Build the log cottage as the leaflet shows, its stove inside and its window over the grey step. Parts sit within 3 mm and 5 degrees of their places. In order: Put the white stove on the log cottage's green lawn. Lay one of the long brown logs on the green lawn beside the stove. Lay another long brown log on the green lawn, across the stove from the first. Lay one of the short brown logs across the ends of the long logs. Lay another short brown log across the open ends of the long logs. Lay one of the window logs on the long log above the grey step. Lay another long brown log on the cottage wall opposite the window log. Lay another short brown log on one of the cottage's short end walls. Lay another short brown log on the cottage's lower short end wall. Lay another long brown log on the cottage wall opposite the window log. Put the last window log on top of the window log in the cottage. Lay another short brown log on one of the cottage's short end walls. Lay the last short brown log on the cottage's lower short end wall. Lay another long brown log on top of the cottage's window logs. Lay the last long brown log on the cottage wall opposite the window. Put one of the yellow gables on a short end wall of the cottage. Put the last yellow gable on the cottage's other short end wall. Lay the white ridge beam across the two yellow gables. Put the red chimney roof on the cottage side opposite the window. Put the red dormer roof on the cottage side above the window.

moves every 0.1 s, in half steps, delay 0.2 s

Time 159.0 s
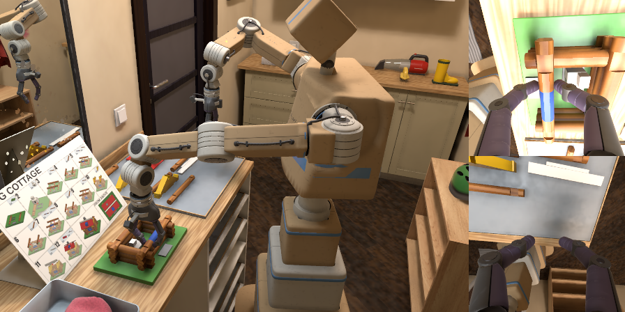C528 R480662600500600500528500596033t500475646i500525646e513574638 L441694472505600503404504528020t500518646i500482647e492607463

Lt500502500i500498500
hold
L509490498t500502500
L509484498
L507474497
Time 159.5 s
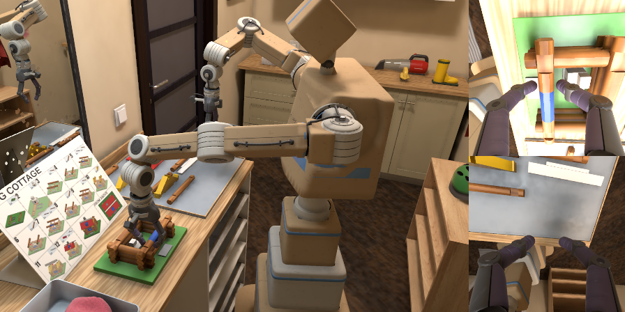C528 R480662600500600500528500596033t500475646i500525646e513574638 L441695472505600503404504528027t500522646i500478647e492607463

L511464496
L529450487e494452436
L545442478e500436404
L563434469500500502500e513428388
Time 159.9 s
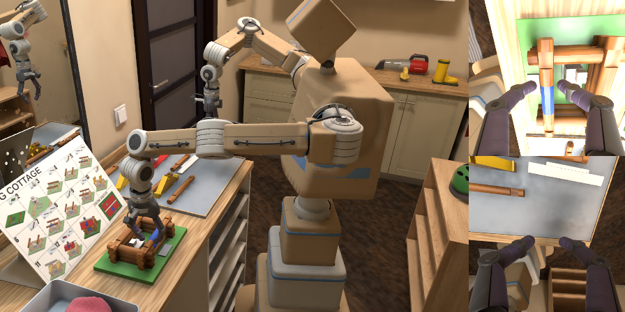C528 R480662600500600500528500596033t500475646i500525646e513574638 L442690471504600503404503528029t500523646i500478647e491603460

L578438464498500502500e525432399
L585438461498500502500e533438413
L587442460498498502500e539444422
L585444459e544450429
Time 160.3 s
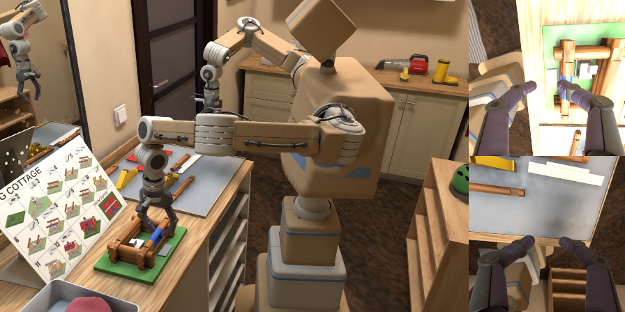C528 R480662599500600500528500596033t500475646i500525646e513574638 L453677466502600502404501528029t500523646i500478647e494588436

L580448462498500500500e545450444
L567458468e538458460
L547472480
L525486488
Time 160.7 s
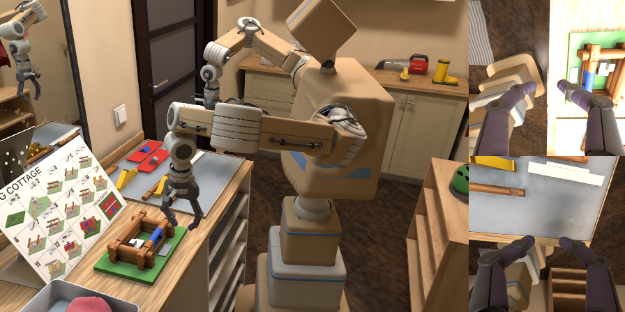C528 R480662599500600500528500596033t500475646i500525646e513574638 L471665458499600500404499528029t500523646i500478647e504576419

L511494496
hold
hold
hold
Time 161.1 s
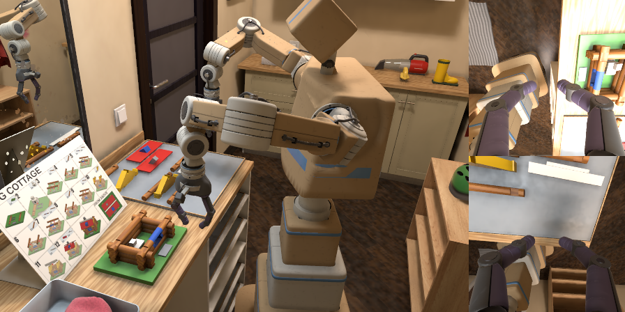C528 R480662599500600500528500596033t500475646i500525646e513574638 L477661455499600500404499528029t500523646i500478647e508573415

hold
B500500502
B499501510
B497502524
B496503538
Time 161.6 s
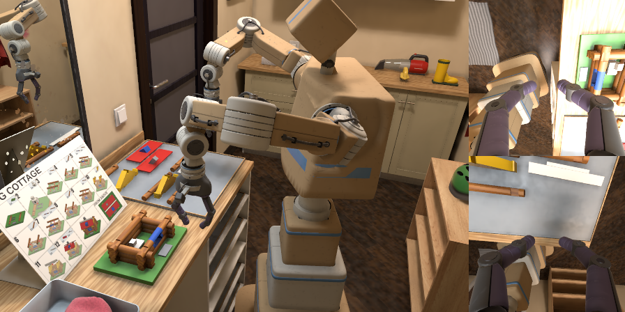C528 R480662599500600500528500596033t500475646i500525646e513574637 L477661455500600500404500527029t500523646i500478647e509573415

B495503549
B494504559
B493505568
B492505573
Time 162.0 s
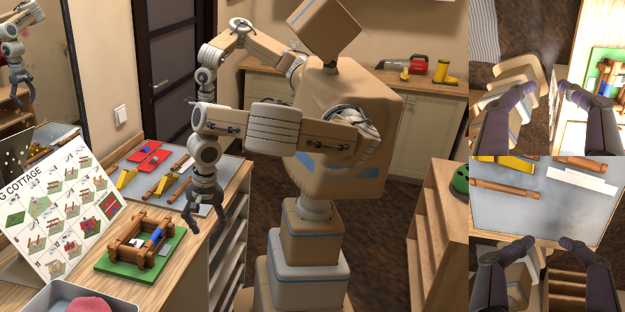C528 R474662588500600500517500598033t500475646i500525646e503574630 L486661444500600500401500517029t500523646i500478647e522573408

B492505574
B493505571
B493505566
B493504560
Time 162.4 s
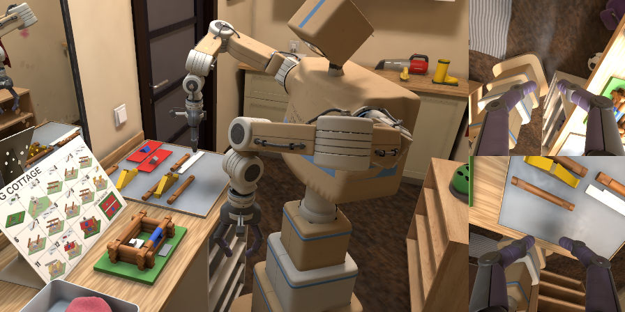C528 R466662564500600500496500600033t500475646i500525646e485574610 L509661426500600500400500495029t500523646i500478647e552573398

B495504550
L502496502 B496503538
B497502524
B499501511
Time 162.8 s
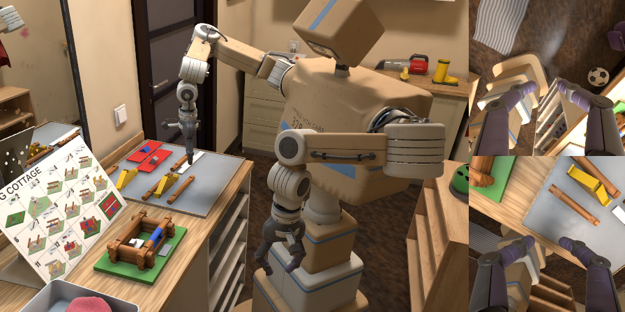C528 R464662542500600500478500598033t500475646i500525646e474574592 L531661414500600500403500478029t500523646i500478647e577573395

B501499510
B502497519
B503495533
B504493545
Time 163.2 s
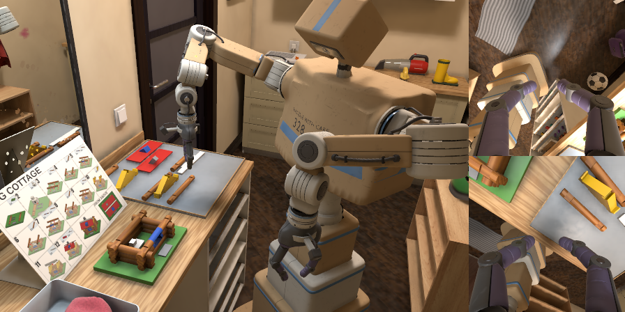C528 R463662536500600500473500596033t500475646i500525646e471574586 L537661412500600500404500472029t500523646i500478647e585573395

B505492555
B505492564
B506491571
B506490573
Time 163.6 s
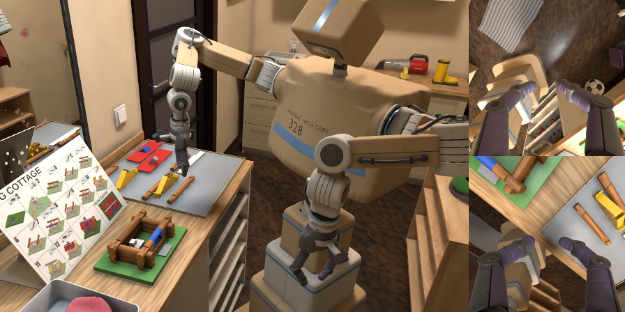C528 R459662522500600500460500592033t500475646i500525646e461574572 L549661408500600500408500460029t500523646i500478647e598573398

B506490573
B506491569
B506491564
B505492555
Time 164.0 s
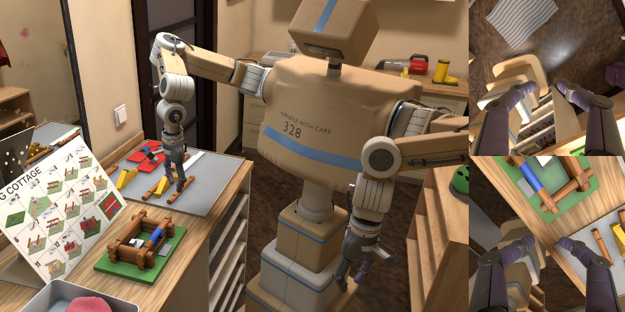C528 R458662498500600500441500581033t500475646i500525646e448574548 L570661406500600500419500441029t500523646i500478647e620573407

B503494543
B502496530
B501498517
hold
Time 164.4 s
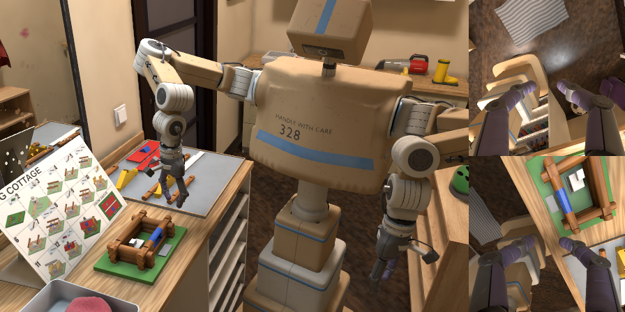C528 R460662479500600500429500570033t500475646i500525646e442574527 L585661408500600500430500429029t500523646i500478647e635573417

hold
hold
R499478506500506500500t500501500i500498500e506482503 B500500500
R493460513500514500500t500506499i500491498e507468516
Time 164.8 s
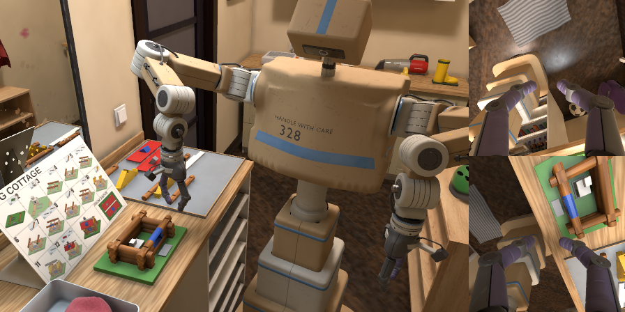C528 R461662476500600500427500568033t500475646i500525646e442574523 L589661409500600500432500426029t500523646i500478647e638573419

R474464538500532502500t500502500i500497500e494478540
R453482566501548504500t500507498i500490497e478500563
R442518581501554504500t500502500i500498500e468524569
R442552581501558504500t500499501i500502501e465544569
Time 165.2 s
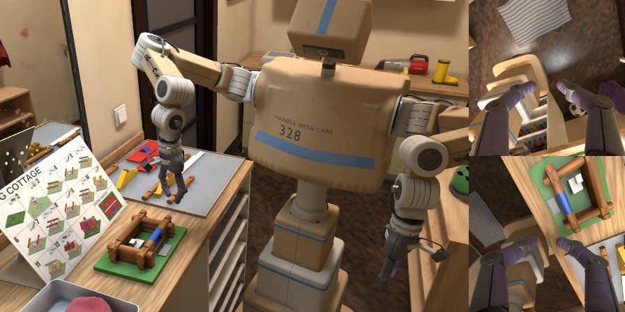C528 R458657480500600500436500577025t500478645i500520646e441569528 L589662408500600500432500426029t500523646i500478647e638573419

R444568579501560504500e470554561
R445570577499560504500e477552565
R444564579499558504500e483556570
R444558581499558506500
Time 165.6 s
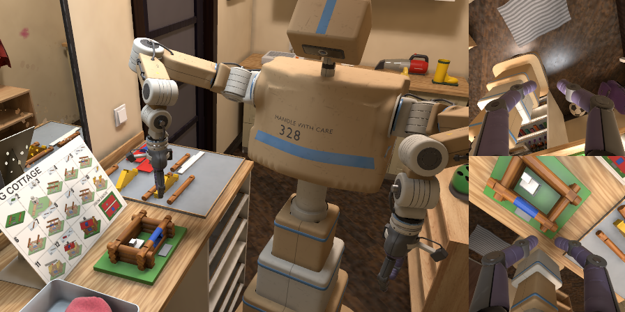C528 R445666497497600501474498597024t500479646i500519646e434578544 L589661409500600500432500426029t500523646i500478647e638573419

R438552588499560506500
R436540590499558506500
R434526591499558506500
R433518593497558507500
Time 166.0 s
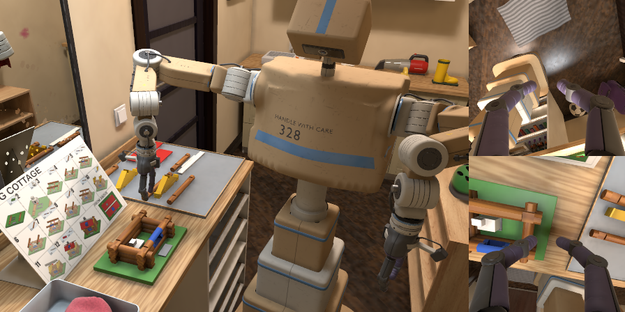C528 R432679514495600502519499598026t500478646i500521646e432590562 L588661409500600500432500426029t500523646i500478647e638573419

R433508593497558507500
R431500595497558507500
R431496595497558506500e525514550 Le496502499
R431494597499558506500e517496538
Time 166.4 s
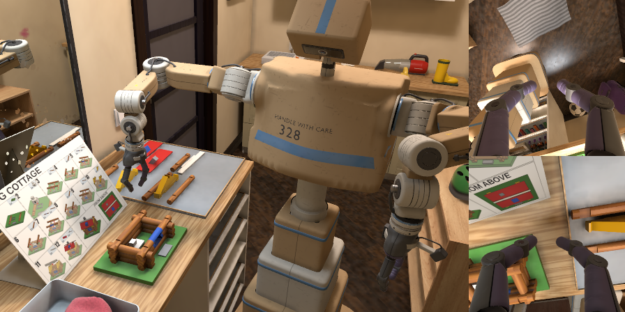C528 R417685534493600502559503581026t500478646i500521646e436600581 L588661409500600500432500426029t500523646i500478647e638573419

R431494595498558508500e513488527
R430494590496558509500e511484518 Le496500499
R427496594494560509500e504488511
R429498592495558507500e496494497
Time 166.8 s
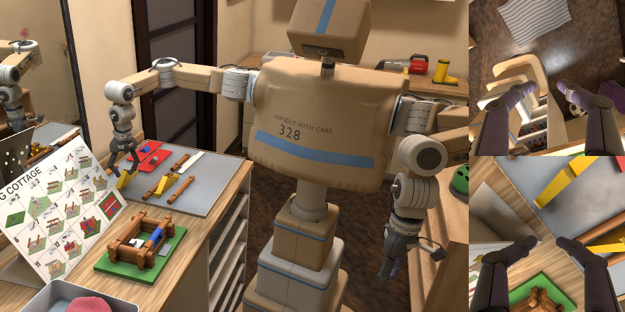C528 R402685555491600503588506548026t500478646i500521646e441601590 L588661409500600500432500426029t500523646i500478647e638573419

R430504588494556509500e491500484
R433518585494556509500
R441544574495556507500
R452564558497548507500
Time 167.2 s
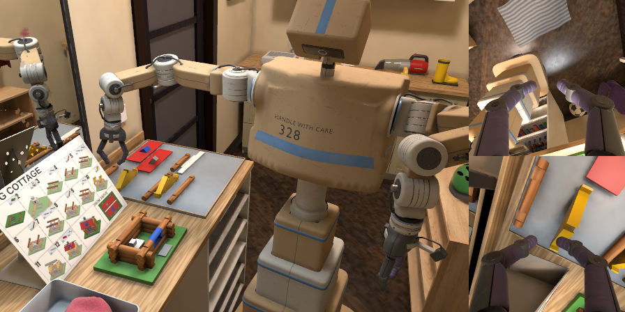C528 R386686576489599504599511505026t500478646i500521646e441600591 L588661409500600500432500426029t500523646i500478647e638573419

R469558535498532508500
R488542512499516506500
R498522500
hold
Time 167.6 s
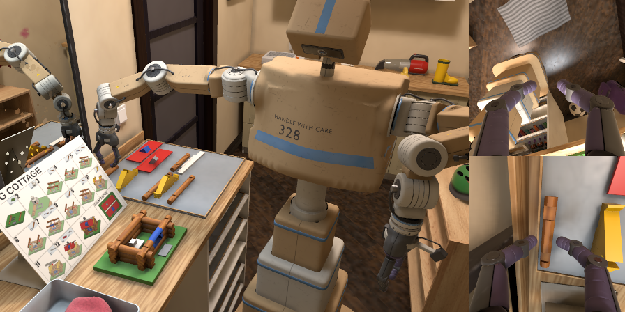C528 R375697590487599506594515470026t500478646i500521646e436604579 L588661409500600500432500426029t500523646i500478647e638573419

hold
hold
hold
hold
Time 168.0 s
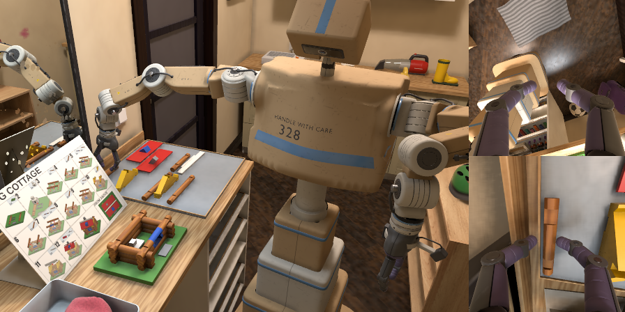C528 R375701590485599505593516468026t500478646i500521646e436605579 L588661409500600500432500426029t500523646i500478647e638573419

R504496499
R505496497
hold
hold
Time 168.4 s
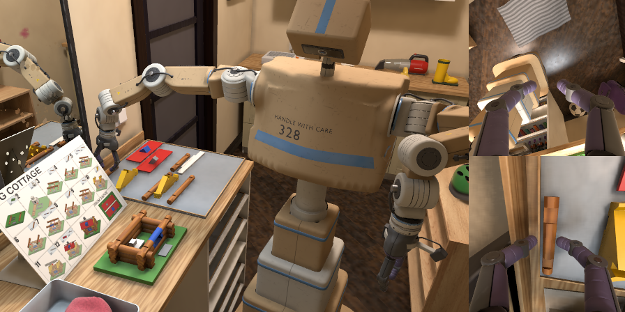C528 R375701589485599505593516468026t500478646i500521646e436605579 L588661409500600500432500426029t500523646i500478647e638573419

hold
R502506500
R502516502
R504518503
R504516501
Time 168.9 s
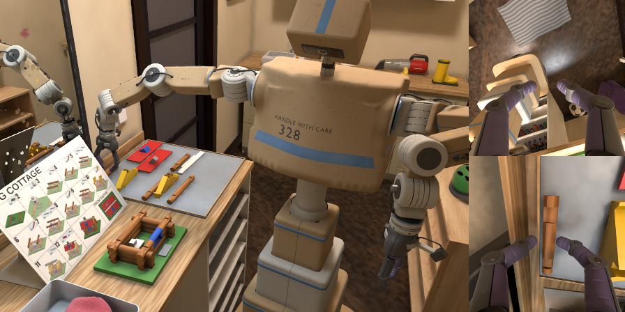C528 R375702589485599505593516468026t500478646i500521646e436606578 L588661409500600500432500426029t500523646i500478647e638573419

R504512499
R504508501
hold
hold
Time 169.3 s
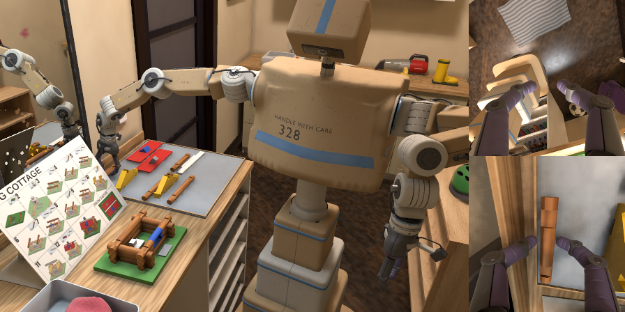C528 R375706589485599505593516468026t500478646i500521646e435608577 L588661409500600500432500426029t500523646i500478647e638573419

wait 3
Ri500501501
hold
hold
Rt500505500i500495500
hold
Rt500505500i500494500
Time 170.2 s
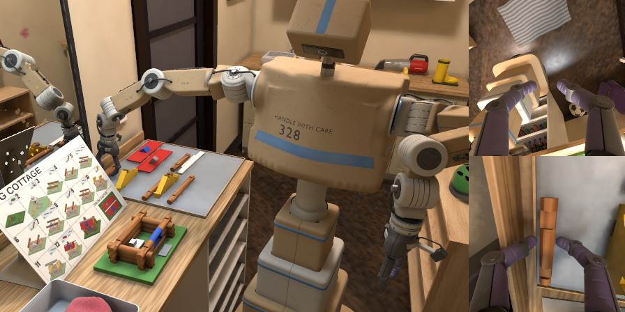C528 R375706589485599505593516468026t500478646i500521647e435608577 L588661409500600500432500426029t500523646i500478647e638573419

Ri500499500
Rt500505498i500492497
Rt500511495i500484493
Rt500515493i500478490
R502496500t500514494i500479491
hold
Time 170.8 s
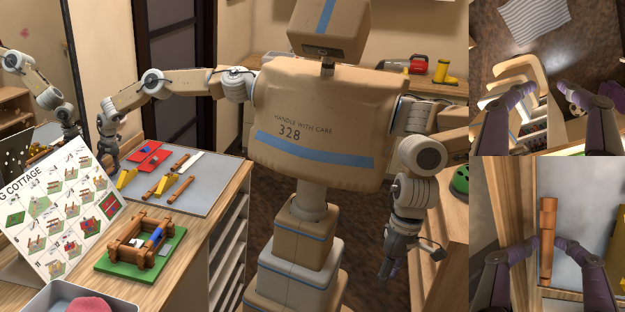C528 R375707589485599505593516468016t500483646i500516646e435608577 L588661409500600500432500426029t500523646i500478647e638573419

hold
R504488501
R504478501
R502468500
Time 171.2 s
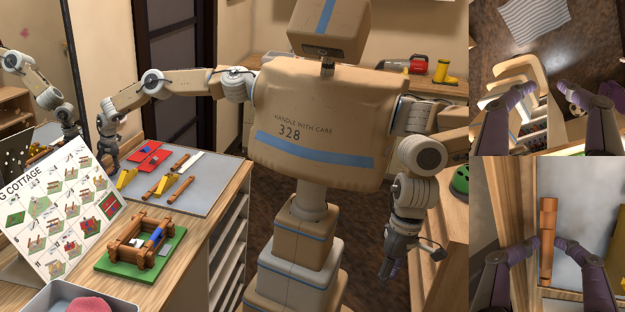C528 R375706589485599505593516468016t500484645i500516646e435609576 L588661409500600500432500426029t500523646i500478647e638573419

R502462500
R504472503
hold
hold
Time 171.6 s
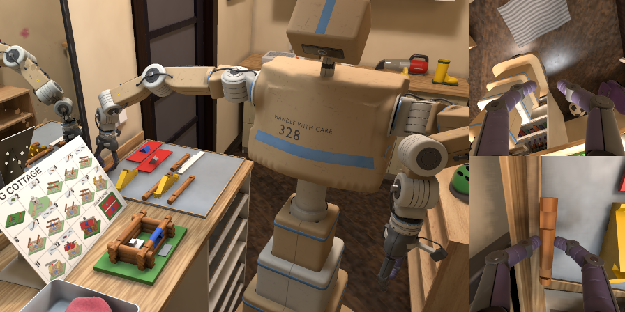C528 R375700590485599505593516468016t500484645i500516646e436606579 L588661409500600500432500426029t500523646i500478647e638573419

hold
R507476495500498500500
R517456487498492500500
R543448467498480498500
R567446446501470496500
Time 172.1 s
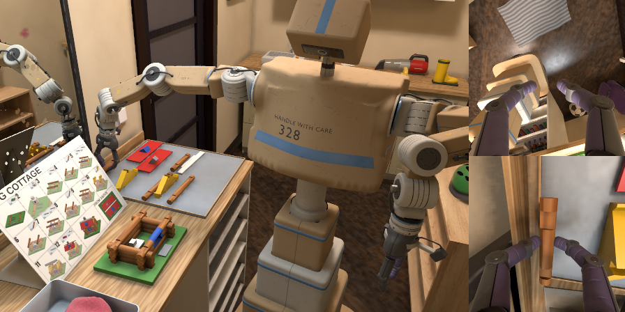C528 R375699589485599505594516468016t500484645i500516646e436604580 L588661409500600500432500426029t500523646i500478647e638573419

R582456432501464496500
R588474425501462496500e534500543
R590486422499462494500e521504528
R593490420499460494500e513496519
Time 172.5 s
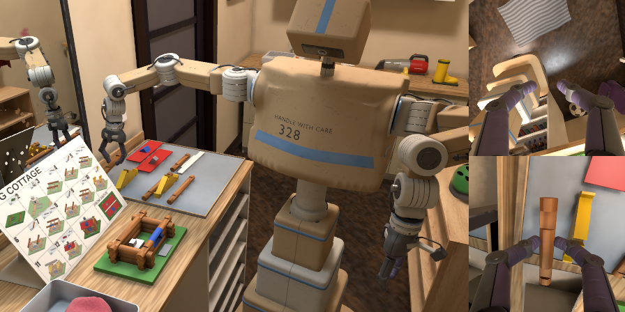C528 R387688579485599503598515488016t500484645i500516646e444599595 L589661409500600500432500426029t500523646i500478647e638573419

R595492420499460496500e508488510
R595492420499462496500e499486496
R589492417497462495500e487490481
R582492412497462495500
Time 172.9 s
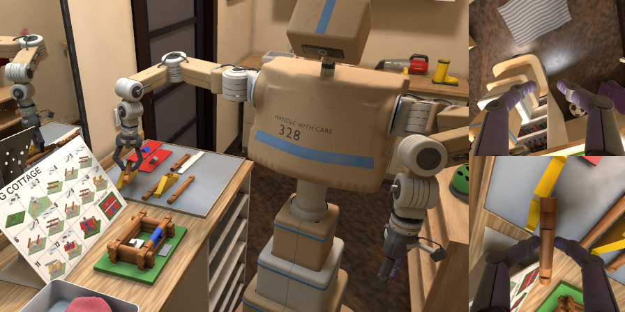C528 R406686562487599499598513517016t500484645i500516646e448599600 L588661409500600500432500426029t500523646i500478647e638573419

R572492402499462496500
R558492397499462496500
R542492388499460496500
R524492384498462498500
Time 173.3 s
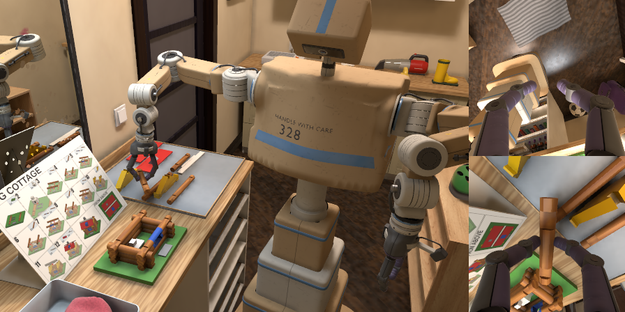C528 R423685543489599495589512543016t500484645i500516646e444598594 L588661409500600500432500426029t500523646i500478647e638573419

R510490382498462500500
R500490384496462499500
R496490383496462501500e477500398
R497490385496464501500e485492395
